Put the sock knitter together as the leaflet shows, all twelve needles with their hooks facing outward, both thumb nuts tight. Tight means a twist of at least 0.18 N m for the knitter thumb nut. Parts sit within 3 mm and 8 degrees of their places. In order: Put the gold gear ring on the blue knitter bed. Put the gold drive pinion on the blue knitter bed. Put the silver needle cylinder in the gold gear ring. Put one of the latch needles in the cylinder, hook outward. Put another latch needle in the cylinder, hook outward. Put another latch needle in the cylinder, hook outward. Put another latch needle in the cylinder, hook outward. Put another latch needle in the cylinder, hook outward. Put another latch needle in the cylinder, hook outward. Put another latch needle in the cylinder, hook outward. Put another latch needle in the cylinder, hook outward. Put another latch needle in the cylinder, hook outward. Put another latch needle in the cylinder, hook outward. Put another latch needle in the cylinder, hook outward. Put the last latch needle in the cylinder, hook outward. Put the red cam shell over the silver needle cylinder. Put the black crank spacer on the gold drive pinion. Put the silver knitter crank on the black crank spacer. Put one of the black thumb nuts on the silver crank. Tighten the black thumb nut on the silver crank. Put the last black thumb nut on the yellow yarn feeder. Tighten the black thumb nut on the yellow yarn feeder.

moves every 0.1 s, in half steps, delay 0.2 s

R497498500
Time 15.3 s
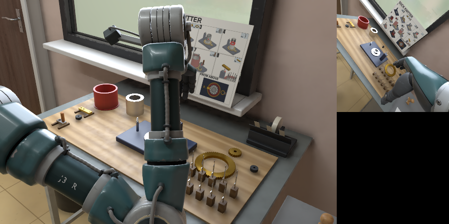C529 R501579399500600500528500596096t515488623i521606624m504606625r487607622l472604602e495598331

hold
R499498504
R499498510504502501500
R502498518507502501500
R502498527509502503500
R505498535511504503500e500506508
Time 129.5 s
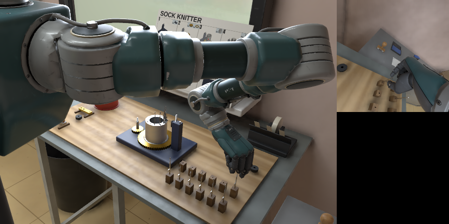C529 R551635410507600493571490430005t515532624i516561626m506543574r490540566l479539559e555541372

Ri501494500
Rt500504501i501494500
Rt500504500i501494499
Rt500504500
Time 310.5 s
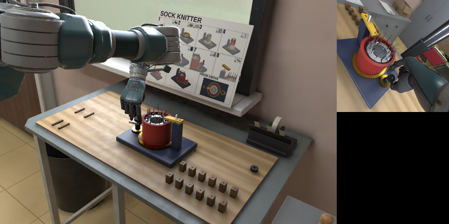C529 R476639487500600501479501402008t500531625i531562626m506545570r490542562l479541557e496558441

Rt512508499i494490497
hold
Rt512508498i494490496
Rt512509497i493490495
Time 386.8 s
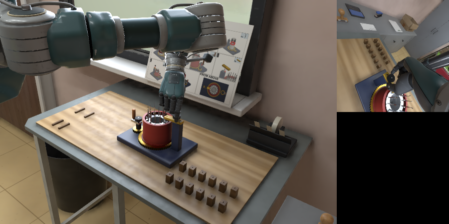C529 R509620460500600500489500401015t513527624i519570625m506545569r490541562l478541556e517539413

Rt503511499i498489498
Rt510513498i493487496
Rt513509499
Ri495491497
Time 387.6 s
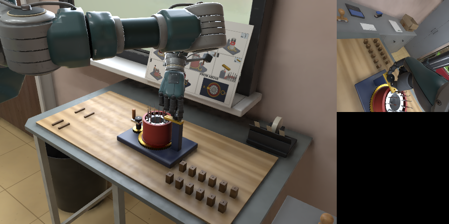C529 R509619460500600500490500401002t504536624i527561625m506545569r490541562l478541556e517539413

Rt513512496i494489496
Rt512513495i494488496
Rt511514495
Rt505500499i496501500
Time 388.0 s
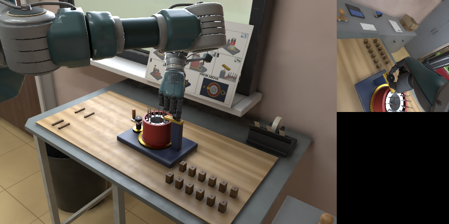C529 R509619460500600500490500401007t509532625i521564625m506545569r490541562l478541556e517539413

Rt503498500i499503500
Rt502496500i499505500
Rt499497500i501504500
Rt493499500i507502500
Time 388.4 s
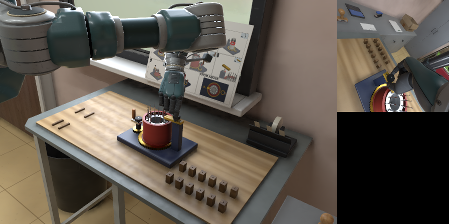C529 R509620461500600500490500401012t516529624i515566625m506545569r490541562l478541556e517539413

Rt486503499i513497499
Rt484507499i514493499
Rt490509500i510492500
Rt499510500i501491499
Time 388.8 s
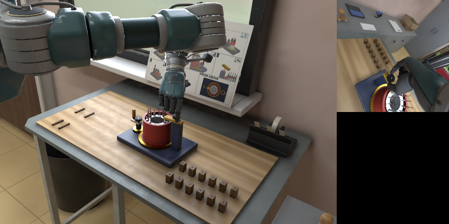C529 R509620460500600500490500401015t510527624i522569625m506545569r490541562l478541556e517539413

Rt508513499i495488498
Rt511514498i492487496
Rt512508499i494490497
hold
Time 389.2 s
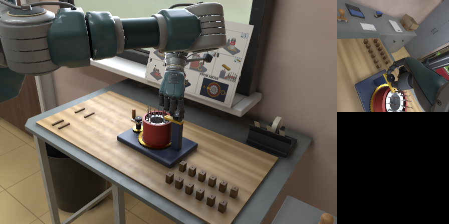C529 R509620460500600500490500401001t501537624i529560625m506545569r490541562l478541556e517539413

Rt512508498i495491496
Rt513510497i494490496
Rt513511496i493490495
Rt513512495i494489495
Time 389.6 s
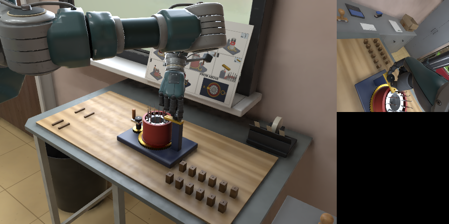C529 R509619460500600500490500401003t504535625i527561625m506545569r490541562l478541556e517539413

Rt513513495i495488495
Ri496487496
hold
Rt504499499i498502500
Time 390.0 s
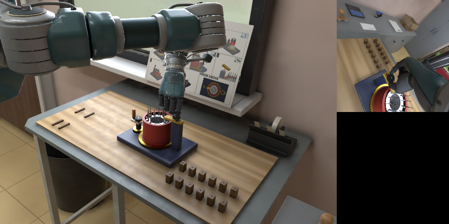C529 R509620460500600500490500401009t511531624i519565625m506545569r490541562l478541556e517539413

Rt502496499i499504500
Ri500505500
Rt496498500i504503500
Rt489501500i511499500
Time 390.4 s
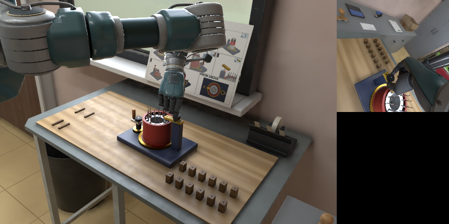C529 R509620461500600500490500401012t516529624i515567625m506545569r490541562l478541556e517539413

Rt484506500i515494500
Rt486508500i513493500
Rt495509500i505491499
Rt505512500i497489498
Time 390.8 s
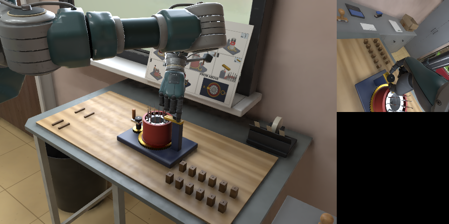C529 R509620460500600500489500401013t506528624i525568625m506545569r490541562l478541556e517539413

Rt511514498i493486496
Rt512509499i493490497
Rt512508499
R497500498t512508498i494490496
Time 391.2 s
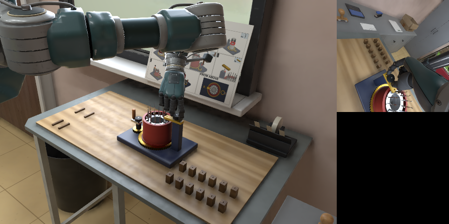C529 R509620460500600500490500401000t502537624i529560625m506545569r490541562l478541556e517539413

Rt512509497i494490496
Rt512511496i494490495
Rt512512496i494489496
Rt511513495i494488495
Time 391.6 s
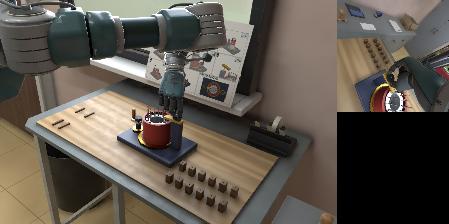C529 R509620460500600500490500401004t506534625i526562625m506545569r490541562l478541556e517539413

Rt511514495i495487496
hold
Rt503500499i497501500
Rt502497499i499504500
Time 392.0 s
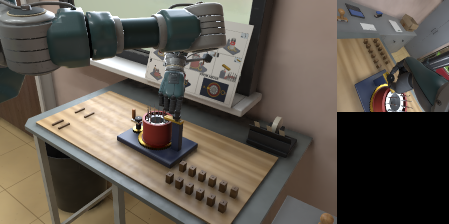C529 R509620460500600500490500401009t513531624i518564625m506545569r490541562l478541556e517539413

Rt501496500i499505500
Rt498497500i502504500
Rt491500500i508501500
Rt485504500i513496500
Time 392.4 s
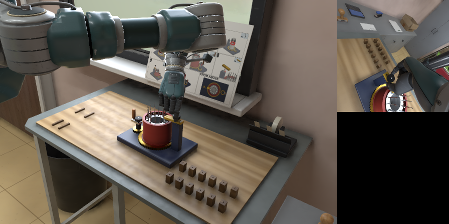C529 R509620460500600500490500401013t516528624i515568625m506545569r490541562l478541556e517539413

Rt485508500i514493500
Rt492509500i508492500
Rt501511499i500490498
Rt509513498i494487496
